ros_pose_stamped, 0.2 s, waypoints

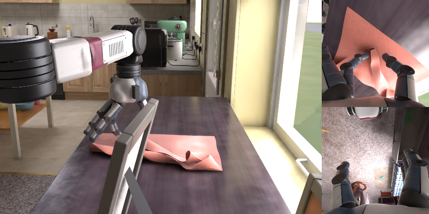R 454 73 1229, 0 0 -100, 0 100 0, 126, tips 0 -75 145, 23 74 147, 0 74 147, -23 74 147. L -209 714 1075, 0 0 -100, -50 87 0, 30, tips 0 26 145, 23 -103 129, 0 -22 147, -23 -102 129. Camera 606 828 1382, -96 -4 -28, -4 100 1
right_pose: {position: {x: 0.4544, y: 0.0729, z: 1.2289}, orientation: {x: 0.000, y: 1.000, z: 0.000, w: 0.000}}
right_gripper: {position: 0.1261}
right_thumb: {thumb_x: 0.0000, thumb_y: -0.0753, thumb_z: 0.1451}
right_index: {index_x: 0.0230, index_y: 0.0736, index_z: 0.1467}
right_middle: {middle_x: 0.0000, middle_y: 0.0736, middle_z: 0.1467}
right_ring: {ring_x: -0.0230, ring_y: 0.0736, ring_z: 0.1467}
left_pose: {position: {x: -0.2093, y: 0.7143, z: 1.0751}, orientation: {x: 0.259, y: -0.966, z: 0.000, w: 0.001}}
left_gripper: {position: 0.0298}
left_thumb: {thumb_x: 0.0000, thumb_y: 0.0257, thumb_z: 0.1446}
left_index: {index_x: 0.0230, index_y: -0.1026, index_z: 0.1289}
left_middle: {middle_x: 0.0000, middle_y: -0.0218, middle_z: 0.1466}
left_ring: {ring_x: -0.0230, ring_y: -0.1022, ring_z: 0.1293}

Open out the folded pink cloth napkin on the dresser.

right_pose: {position: {x: 0.4545, y: 0.0729, z: 1.2288}, orientation: {x: 0.000, y: 1.000, z: 0.000, w: 0.000}}
left_gripper: {position: 0.0218}
left_thumb: {thumb_x: 0.0000, thumb_y: 0.0217, thumb_z: 0.1446}
left_index: {index_x: 0.0230, index_y: -0.1027, index_z: 0.1288}
left_middle: {middle_x: 0.0000, middle_y: -0.0168, middle_z: 0.1466}
